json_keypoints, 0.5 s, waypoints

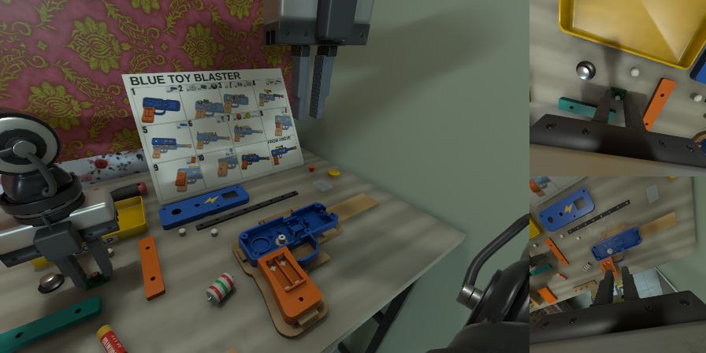R 322 -269 242, 0 0 -100, -26 -97 0, 15. L 434 39 22, 0 0 -100, -4 -100 0, 22. Base. Head -35 30. Camera 114 -52 309, 71 -50 -50, -57 -82 0
{"right": {"points": [321.9, -268.9, 362.1, 326.5, -251.9, 242.1, 317.2, -286.1, 242.1]}, "left": {"points": [434.0, 39.4, 141.9, 433.0, 18.4, 21.9, 434.5, 60.6, 21.9]}, "base": [0.0, 0.0, 0.000], "head": [-0.613, 0.525]}

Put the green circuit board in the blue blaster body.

{"left": {"points": [434.6, 39.3, 141.6, 433.8, 23.0, 21.6, 435.0, 55.6, 21.6]}, "base": [-0.1, 0.0, 0.000]}
